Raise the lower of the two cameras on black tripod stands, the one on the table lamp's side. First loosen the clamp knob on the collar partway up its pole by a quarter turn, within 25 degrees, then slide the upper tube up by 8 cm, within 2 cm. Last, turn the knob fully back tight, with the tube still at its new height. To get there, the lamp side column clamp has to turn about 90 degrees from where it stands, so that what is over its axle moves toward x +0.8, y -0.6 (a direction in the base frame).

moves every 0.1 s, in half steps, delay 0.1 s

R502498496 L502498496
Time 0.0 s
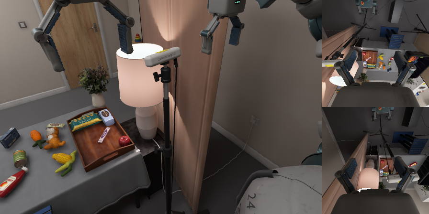C536 R538540371500600500419500442096e607524373 L474526320501600501419501442096e473511249

B501501495
B503505481
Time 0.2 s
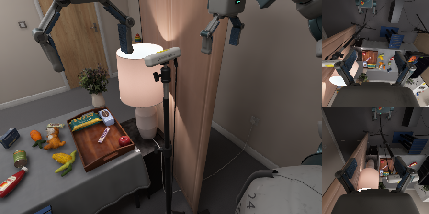C536 R538540371500600500419500442096e607524373 L474526320501600501419501442096e473511249

B507509464
B510512449
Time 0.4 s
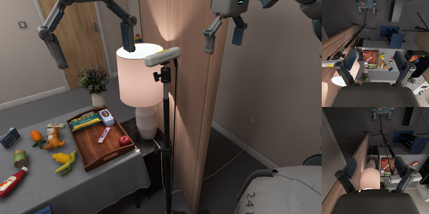C536 R541540372500600500416500445096e608524372 L475526323500600501417501445096e471511251

B511514440
B512515436
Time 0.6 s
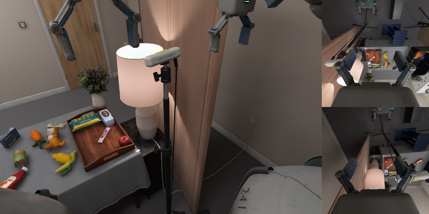C536 R545540373500600500412499452096e612524368 L475526330500600500412501452096e466511258

R498496495 B512515438
B511513446
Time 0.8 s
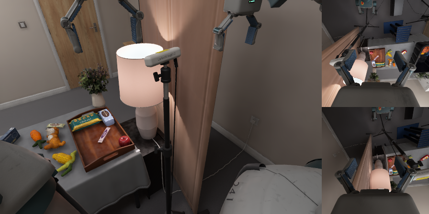C536 R549540375500600500408500461096e616524363 L475526339501600500408501461096e460511267

B508510458
B504505475
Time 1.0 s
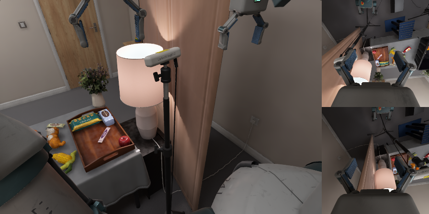C536 R552540375500600500405500468096e620524358 L476526345501600500405501468096e456511276

L509496497
hold
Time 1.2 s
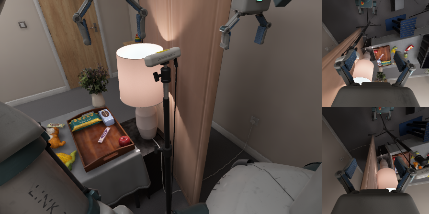C536 R553540375500600500404500471096e621524355 L476526347501600500404501471096e454511280

hold
hold
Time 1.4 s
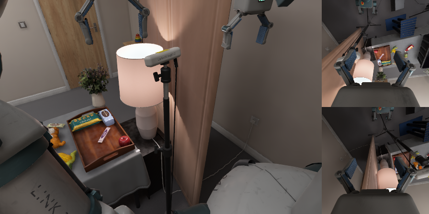C536 R555540375500600500404500471096e622524355 L478526347501600500404501471096e455511281

hold
hold
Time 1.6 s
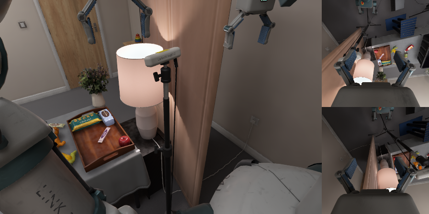C536 R556540375500600500404500471096e622524355 L478526347501600500404501471096e455511280

hold
hold
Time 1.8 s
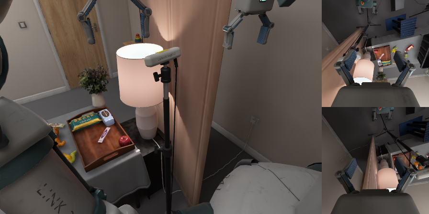C536 R555540376500600500404500471096e621524355 L478526347501600500404501471096e455511280

hold
hold
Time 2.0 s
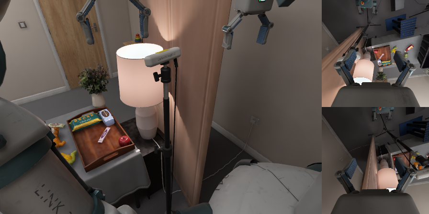C536 R555540375500600500404500471096e621524355 L478526347501600500404501471096e454511280

R513500496495504503500 L495508493494496497500
R525502496489510506500 L489522492489490492500
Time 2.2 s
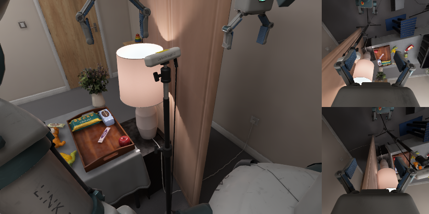C536 R555540375500600499404499471096e621524355 L477526347501600500405501470096e454511280

R535508498482516511500 L483536491484486487500
R541512499477520515500 L479546491481482483500e453528515
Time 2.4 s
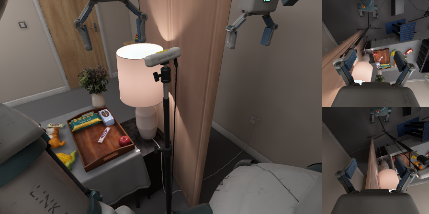C536 R558541375496600494403495476096e624526356 L476529346505600495406503466096e452512281

R539518498475522516500 L479552492479478482500e440538521
R533520499475522516497 L481556495477478482494e437546528
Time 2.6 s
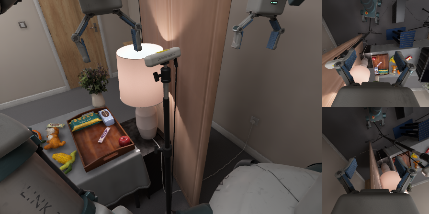C536 R563543375490598486402487484096e630529356 L473535345512599488409506458096e448514281

R525524498475522514500 L482558499477480482500e438550530
R516528499475522514494 L483558503477480482489e444554531
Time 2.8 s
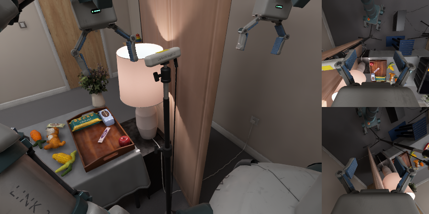C536 R566545375482596478402480494093e636533357 L471542345520596481414508450091e441519284

R511532498475522516500 L485560506477478482500
R506534499475522516497 L487564508479478482494
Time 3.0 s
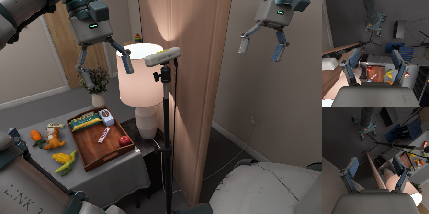C536 R567549376475592471403475505089e640537358 L469548346528592474418509443084e434525287

R502538500475522516500 L492564511479480480500
R496540501475522516497e532538503 L494566513479480480493
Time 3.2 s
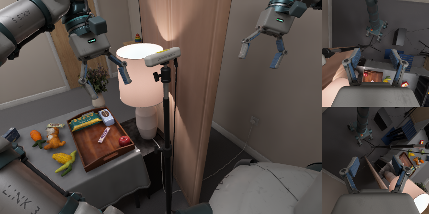C536 R567553376467588465406470515086e645541358 L468556347537588469424509436078e430529288

R490542500475522516500e530538501 L493568515477478482500
R484544501475522516497e528540505 L493568517477478482494
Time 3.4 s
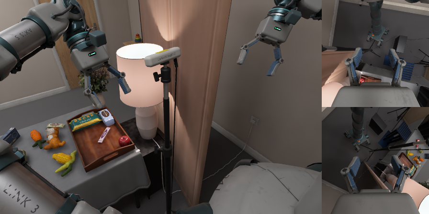C536 R567558376458582460409467526083e649546359 L467563349546582465430509429071e427534290

R480548501475522516500e525542506 L496568522479480482500e469558531
R475550502475522516497e524542504 L498570522479480482494e468564533
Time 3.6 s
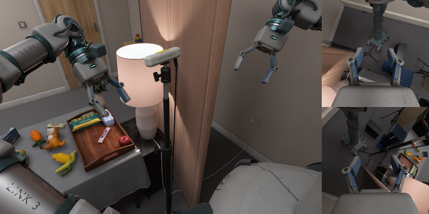C536 R564563377450575456414465537079e652550359 L467571352554575462436507423065e424538292

R471552503475522516500 L498572524479478482500e475560528
R469550503475522516496 L500572524479478482494e477562529
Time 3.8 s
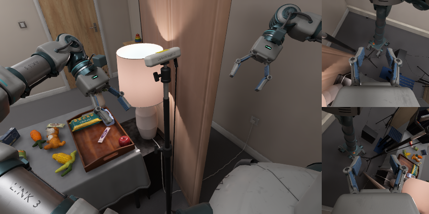C536 R562569377443567454419464547076e655555359 L467579355562568460443504418059e420545296

R465552500477522516500 L502572525479478482500
R462554500477522516497 L504572525479478482494
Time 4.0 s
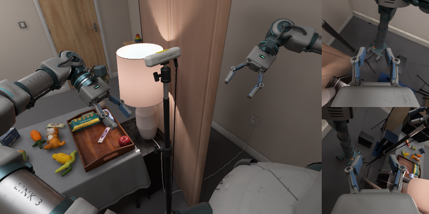C536 R558575378435559452426464557072e657559359 L467587358569560460450500413052e418552298

R459554501477522516500 L506572527479478482500e489562531
R457554503475524516500 L505574529479478482497e491566531
